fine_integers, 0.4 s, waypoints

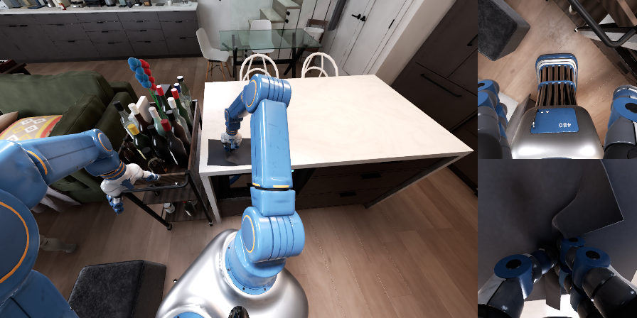R 439 -480 25, 9 8 -99, 74 67 12, 0, tips 0 -11 116, 15 9 120, -15 8 119. L 446 -25 195, 0 0 -100, 0 -100 0, 115, tips 0 72 116, 15 -71 117, -15 -71 117. Camera 27 -57 684, 39 -47 -79, -77 -64 0
43887,-48036,2463,12508,28259,1647,0,0,-1121,11601,1517,898,12004,-1545,763,11931,44624,-2485,19514,31410,0,8,11460,0,7197,11557,1521,-7065,11729,-1519,-7065,11729

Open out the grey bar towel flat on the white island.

43831,-48001,2040,12594,28275,1551,0,0,-154,11084,1518,34,11600,-1551,105,11624,44702,-2552,19494,31415,-3,7,11460,0,7197,11557,1521,-7065,11729,-1519,-7065,11729
